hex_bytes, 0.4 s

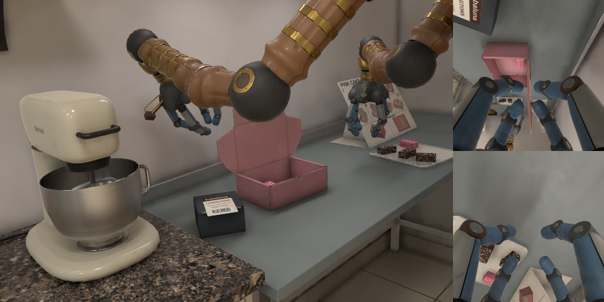R 468 361 1403, -1 100 9, -32 -9 94, 64, tips 0 -42 179, 41 0 178, 0 42 179, -42 0 178. L -78 239 1135, 46 82 34, -89 41 22, 32, tips 0 26 179, 25 0 179, 0 -26 179, -25 0 179. Base. Camera 1351, -2 27 96, 100 8 0

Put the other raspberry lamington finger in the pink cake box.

41A92E8938577FAAABA998007F17FF80E8007FF8008108017F38007FF800800800800800800D6A800800800800800800800800800800800800800800800
